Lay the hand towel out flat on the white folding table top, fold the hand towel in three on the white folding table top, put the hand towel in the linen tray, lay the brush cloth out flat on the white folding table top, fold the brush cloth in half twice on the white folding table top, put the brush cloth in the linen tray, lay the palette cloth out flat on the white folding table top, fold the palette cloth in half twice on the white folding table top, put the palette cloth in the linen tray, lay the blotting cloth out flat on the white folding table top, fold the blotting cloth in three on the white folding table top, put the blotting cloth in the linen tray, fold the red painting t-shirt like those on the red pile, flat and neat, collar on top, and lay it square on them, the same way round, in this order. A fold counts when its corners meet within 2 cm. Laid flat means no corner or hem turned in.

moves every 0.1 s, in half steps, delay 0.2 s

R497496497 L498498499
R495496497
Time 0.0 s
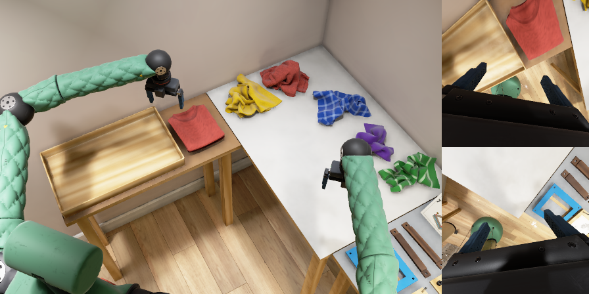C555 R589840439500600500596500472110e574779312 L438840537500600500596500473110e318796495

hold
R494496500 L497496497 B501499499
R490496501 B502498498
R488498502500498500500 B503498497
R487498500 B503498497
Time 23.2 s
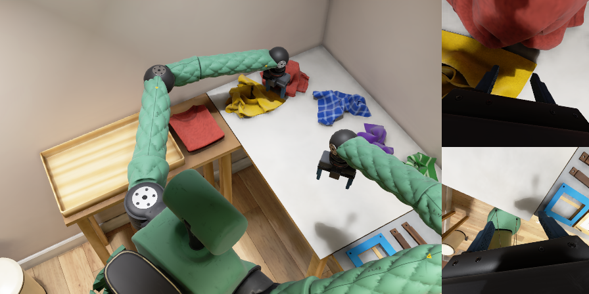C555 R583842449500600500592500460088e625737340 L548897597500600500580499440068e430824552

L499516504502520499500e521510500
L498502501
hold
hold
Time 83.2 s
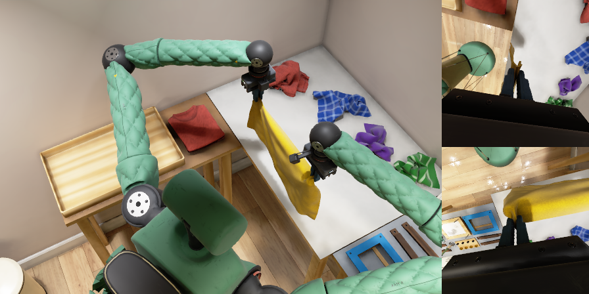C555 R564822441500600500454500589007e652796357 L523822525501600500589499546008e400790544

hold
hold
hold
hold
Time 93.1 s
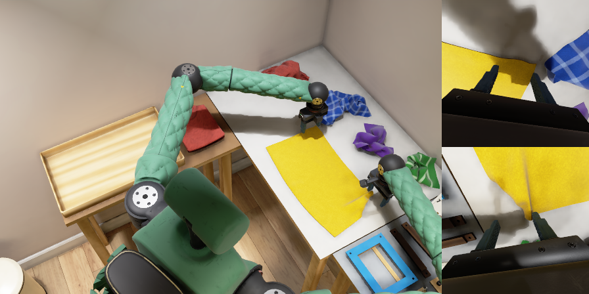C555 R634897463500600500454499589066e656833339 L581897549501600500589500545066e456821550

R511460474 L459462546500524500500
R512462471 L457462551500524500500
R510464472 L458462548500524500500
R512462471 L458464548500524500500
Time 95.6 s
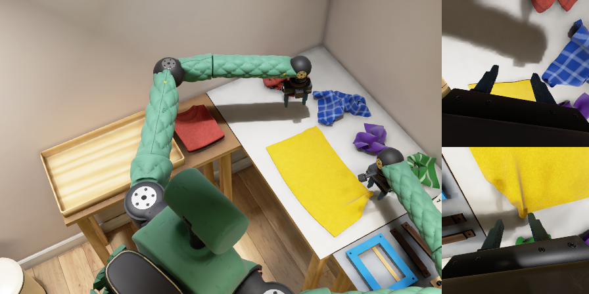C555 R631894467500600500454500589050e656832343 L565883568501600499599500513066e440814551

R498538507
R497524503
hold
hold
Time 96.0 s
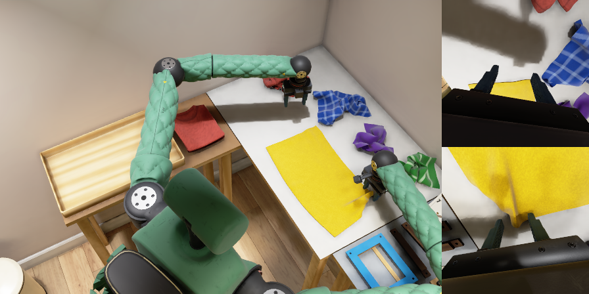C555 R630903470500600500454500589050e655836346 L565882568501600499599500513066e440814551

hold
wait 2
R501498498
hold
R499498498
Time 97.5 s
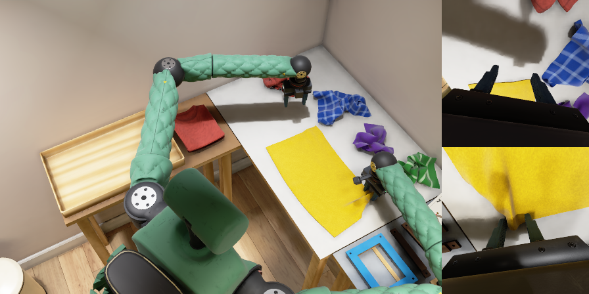C555 R630904471500600500454500589028e655836346 L565882568501600499599500513066e440814551

hold
R499496498502500499490
R499496498502500499490
R499498498500500500497
hold
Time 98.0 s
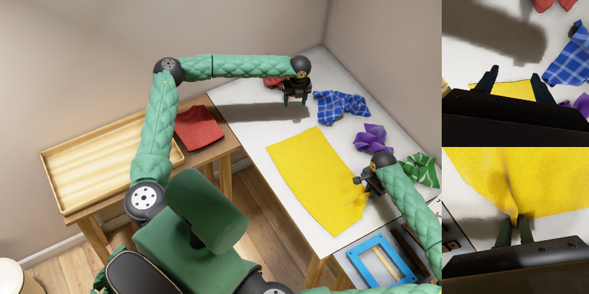C555 R630904471500600500454500589015e655836346 L565882568501600499599500513066e440814551

hold
hold
R498496499500500500494
R498496499500500500494
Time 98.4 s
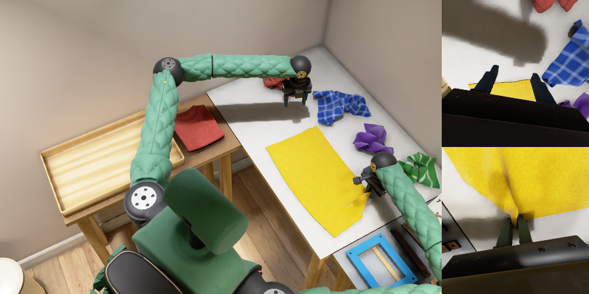C555 R630904470500600500454500589013e655837346 L565882568501600499599500513066e440814551

hold
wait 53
R499486498490500495500
R498472499479500487500
R496464501473500485500e494470569
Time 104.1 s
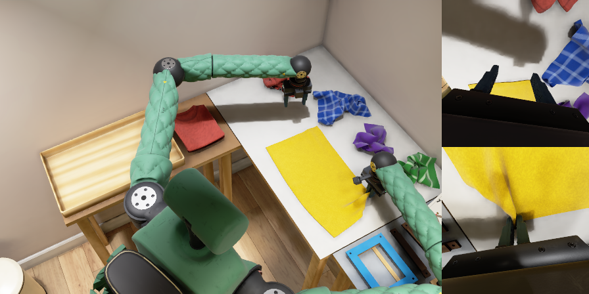C555 R630904471500600500454500589007e655836346 L565882568501600499599500513066e440814551

R498464499473500485500
R499462498473500485500
R497464497473500485500
R495464497473500487500e487458567
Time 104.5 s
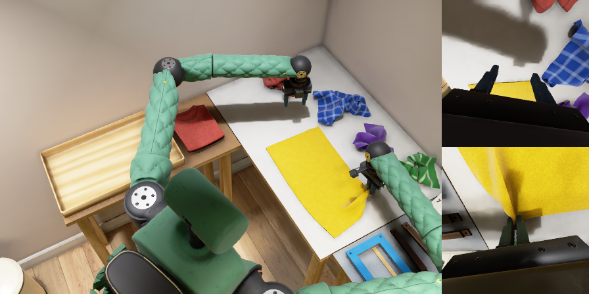C555 R630898471509598483454519587006e655830357 L565882569501600499599500513066e440814551

R497464497475500487500e484442565 Le516504499
R498474499484500490500
R499490498
hold
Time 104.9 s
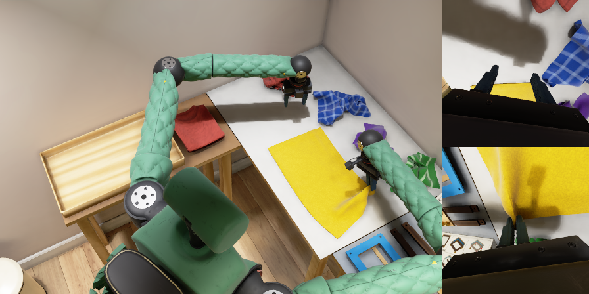C555 R630891470519592465457540581006e652820368 L565882569501600499599500513066e440813551

hold
hold
hold
hold
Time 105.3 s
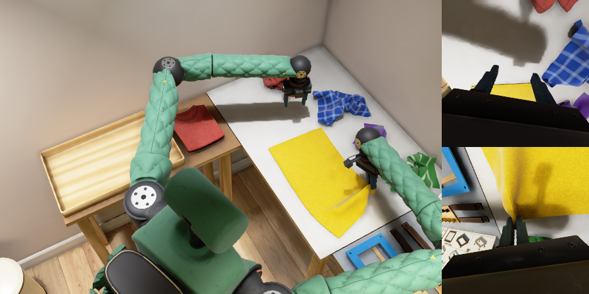C555 R630890470520591463458542580006e652819370 L565882569501600499599500513066e440814551

R501508496498500499500e495496518 Le518506499
R505518494495500497500e493490525
R507520494495500497500e493494525
R507520494495500497500e492494523 Le516512499
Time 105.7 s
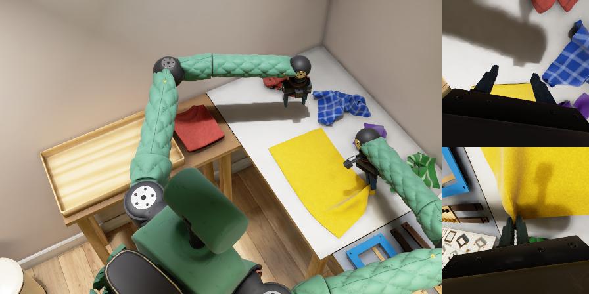C555 R630892470521590462458544580006e652818370 L565883569501600499599500513066e439813551

R501522498498500499500
R497516505502500501500
R493510511507500504500
R489514512509500503500
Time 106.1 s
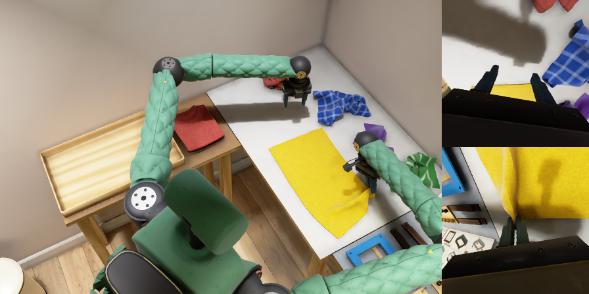C555 R631897470522589459459546579006e651816373 L565883569501600499599500513066e440814551

R488514514509500503500
R488514514510500505500
R489512514510500505500
R490510516510500505500
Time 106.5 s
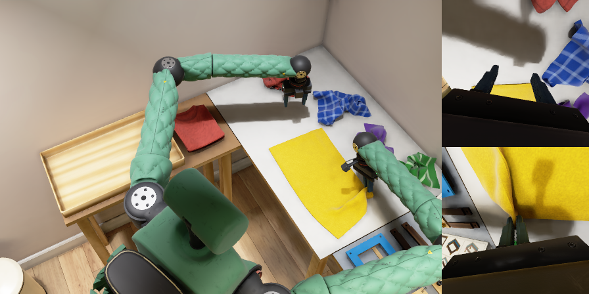C555 R629900473519592465458540581006e651819373 L565882568501600499599499513066e440813551

R488510514517500509500e501518498
R489510512525500513500
R490508509527500515500e509542462
R492508509527500515500
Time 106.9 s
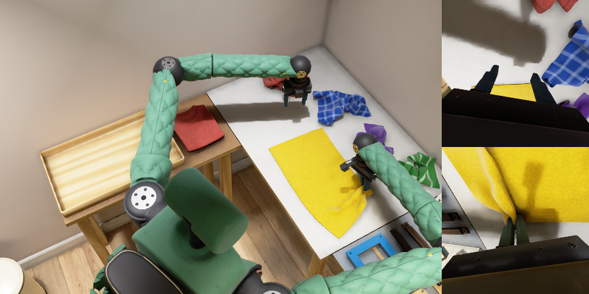C555 R626903477513596475456529585006e651821372 L565882569501600499599500513066e440813551

R493510511530500516500
R493512511529500514500
R493508506519500509500
hold
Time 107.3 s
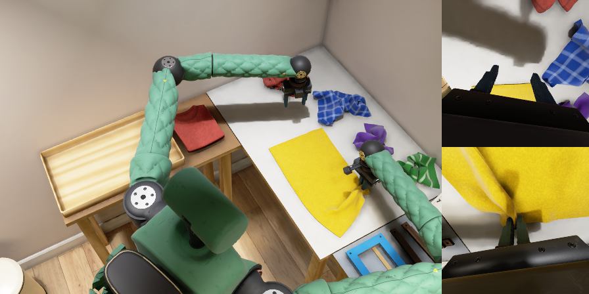C555 R625904479503600495454506588008e654827362 L565882568501600499599499513066e440812551

hold
R498506499502500501506
R499504496508500506500
R500500494517500509516
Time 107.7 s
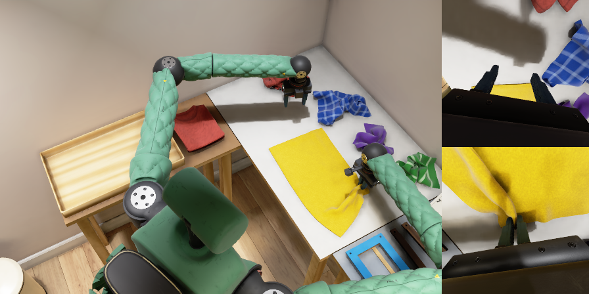C555 R624904480501600500454500589008e654829358 L565882568501600499599500513066e440813551

R503498491522500510500
R504496486522500510503
R506500484516500510500
R509500483511500507500
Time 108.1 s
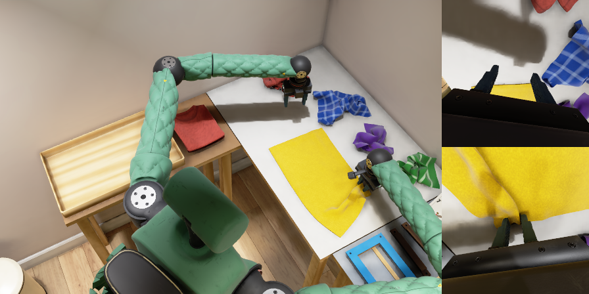C555 R625904479495599512454487588026e655832351 L565882569501600499599500513066e440813551

R509502483
R509502481
R507502481
R509502481
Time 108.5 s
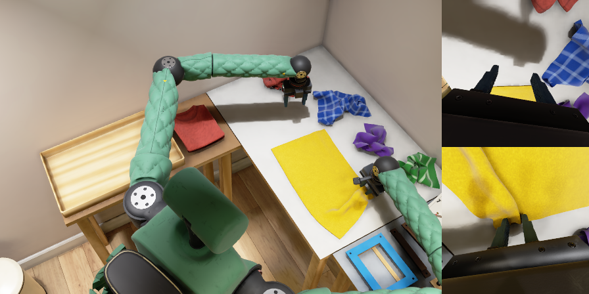C555 R627904476491598518455479587026e656834342 L565882568501600499599500513066e440812551

R509500481
R509500481
R509502481
R509502481
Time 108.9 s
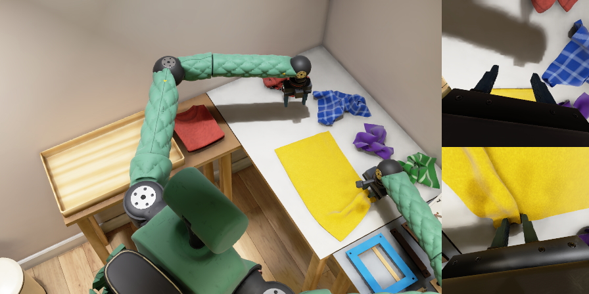C555 R629903472490598518455479587026e656834338 L565882568501600499599500513066e440813551

R509500481
R511500480
R511500480
R509500483
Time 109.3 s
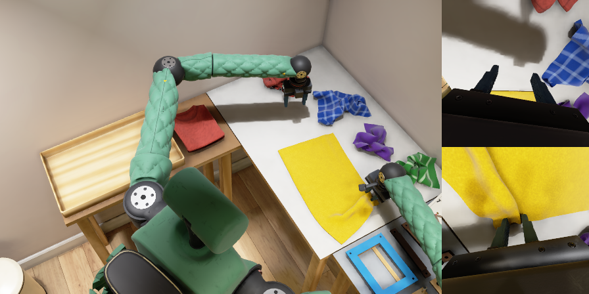C555 R631903469490598518455479587026e656834335 L565882568501600499599500513066e440812551

R509500483
R509500481
R509500481
R507500483
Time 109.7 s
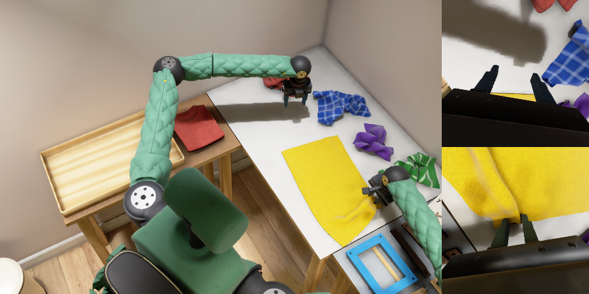C555 R633903465490598518455479587026e656834331 L565882568501600499599500513066e440813551

R503500489
hold
hold
R499500498
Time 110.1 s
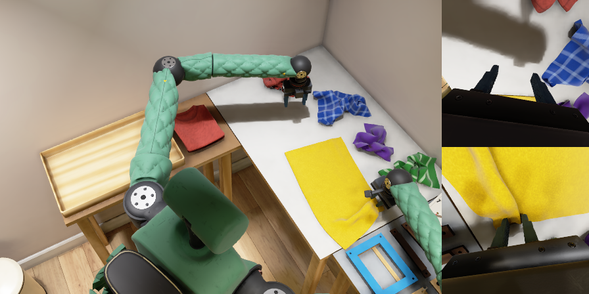C555 R634903463490598518455479587026e656834328 L565882568501600499599500513066e440813551

L501498496500502500497
R499498498 L514500485500514500500
R499496498 L532502474500526500495
R499494498 L540504465502532499500
R499492498 L539504463502534499496
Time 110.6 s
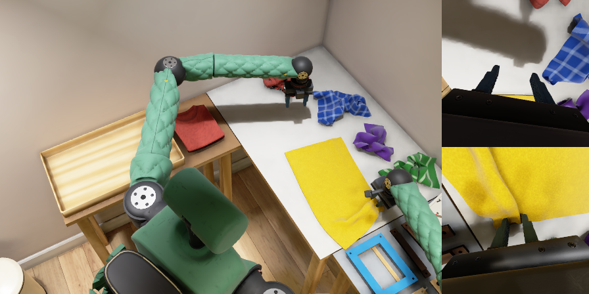C555 R634903463491598518455480587026e656834327 L568883567500600499600500507058e441813551

R499490498 L537502464500534500500
R499490498 L537502464500532500497
R498490499 L537506464499532498500
R498490499 L539508463499534498496
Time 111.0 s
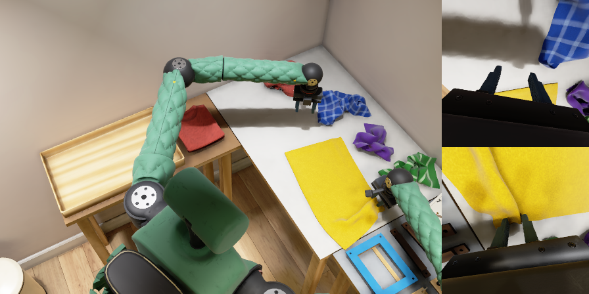C555 R634902463490598518455480587027e656833327 L576884559500600500598500482051e449814550

R499490498 L540506465500534500500
R499490498502502499500 L539504463500534500497
R499492498 L538506466500532500500
R499492498500500500500 L540512465500532500500
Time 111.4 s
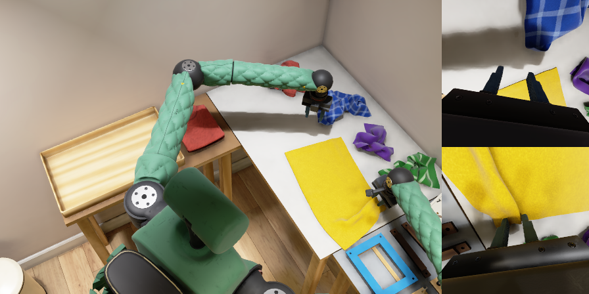C555 R635901462491598518455479587027e656833327 L585886552500600499591500459044e458815549

R499494498 L542522465500532500500
R499496496 L543532462500532500500
R499498496 L545536461499534498500
R501498496 L546532465499532498497
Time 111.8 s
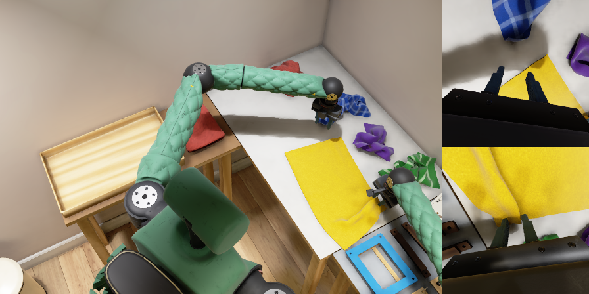C555 R635900462491598519455479587027e656833326 L594890544500600499579500438045e467817547

R501496496 L544530466500532500500
R500496494 L545532463500534500495
R500496494 L545534463501532498500
R500496494 L542530466501530498500
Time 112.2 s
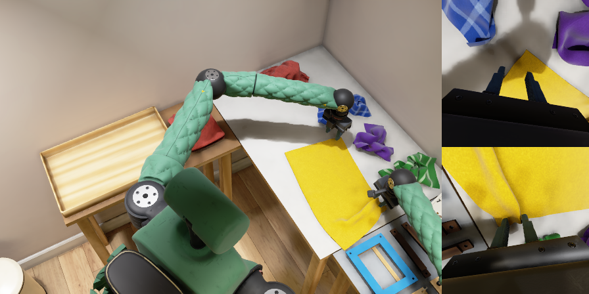C555 R636900461491598519455479587027e656833325 L605898536499600499561499421040e478822544

L525518480500520500500
L508506491
hold
hold
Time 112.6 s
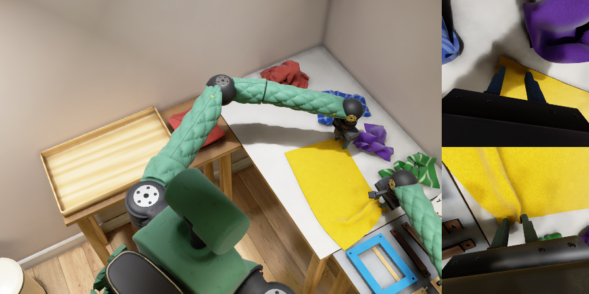C555 R636900460490598519455479587027e656833324 L612903531499600499546499411040e487826540

hold
hold
R502500499507500504509
R504500501517500507518
R506500500522500510500
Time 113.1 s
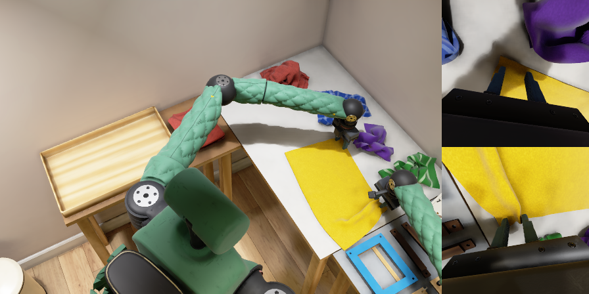C555 R636900460491598519455479587027e656833324 L612904531500600499546499411040e487826540

R505500503520500511500
R501500502512500507500
R498498501
hold
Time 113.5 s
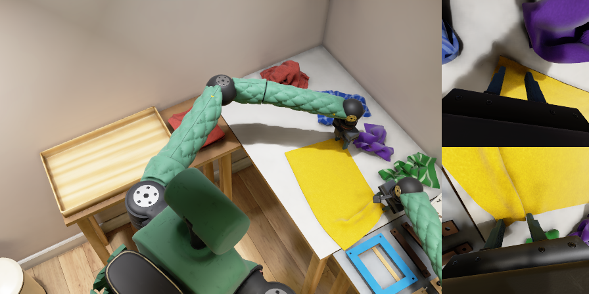C555 R638901460484594531457465583045e655835317 L612903531500600499546499411040e487826540

hold
hold
hold
hold
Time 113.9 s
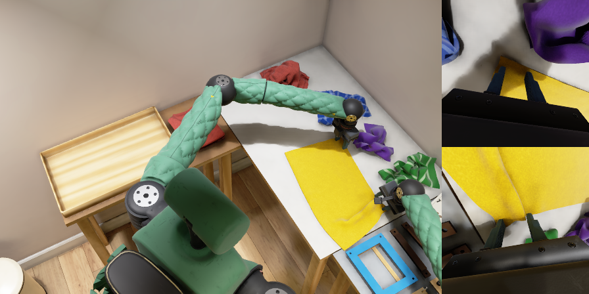C555 R638901460483593533457463582045e654836316 L612904531500600499546499411040e487826540

R496496501
hold
hold
hold
R498498499
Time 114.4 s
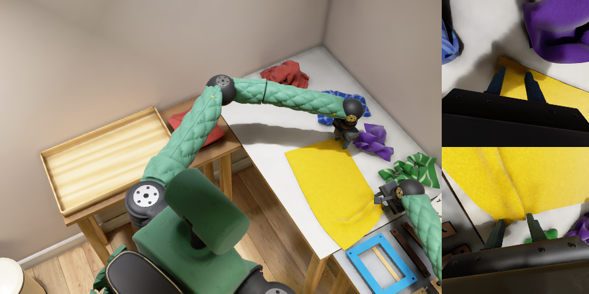C555 R638901461483593533457463582045e654836316 L612904531500600499546499411040e487826540

R498502499
R498506499
R498508501
R498508501
R496508501
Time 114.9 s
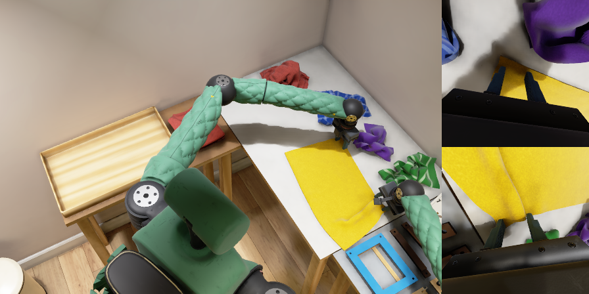C555 R638902460483593533457463582045e654836316 L612904531500600499546499411040e487826540

R498508499
R498496501
hold
hold
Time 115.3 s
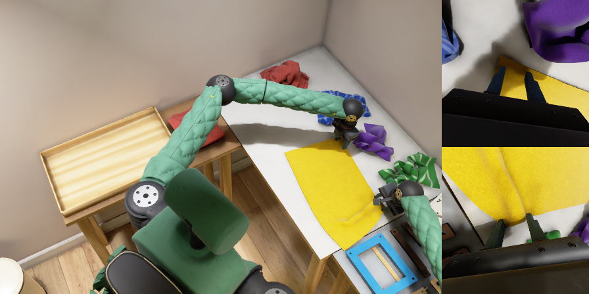C555 R638903460483593533457463582044e654837316 L612903531500600499546499411040e487826540

hold
hold
hold
hold
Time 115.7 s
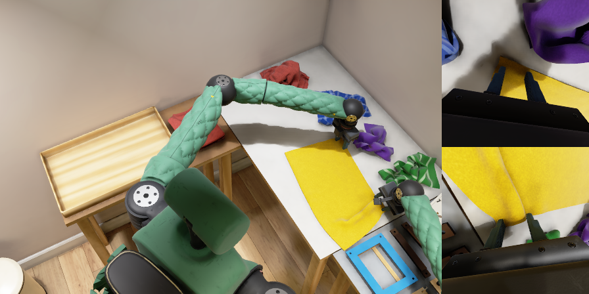C555 R638903461483593533457463583044e654837317 L612904531500600499546499411040e487826540

R496498499 L498500501
L498504501
R498498499 L498506499
L498506499
L498506499
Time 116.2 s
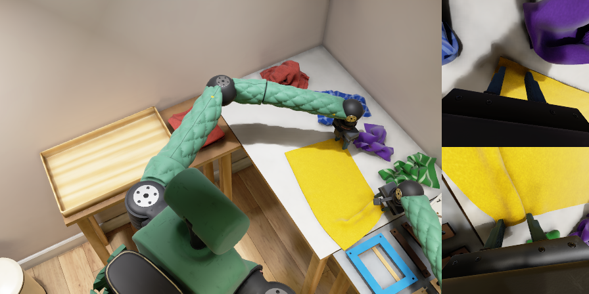C555 R638903460483593533457463582044e654837316 L612904531499600499546499411040e487827540

L498508499
L498496499
L498496499
hold
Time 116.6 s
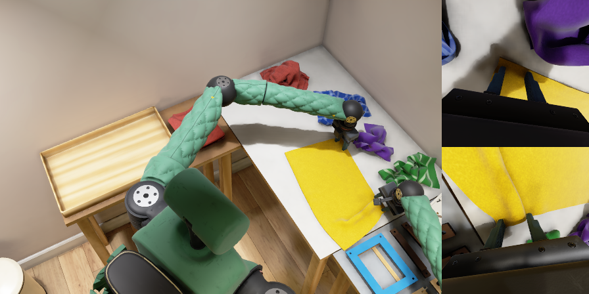C555 R638903460483593533457463582044e654837316 L612906531500600499546499411040e487827540

hold
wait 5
L490500503
L482500510
R498500501 L476500518
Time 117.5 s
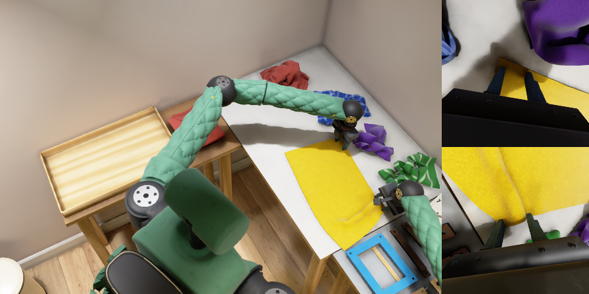C555 R638903460483593533457463583044e654837316 L612905531499600499546499411040e487827540

L475500520
L475500520
L474500518
L474500518
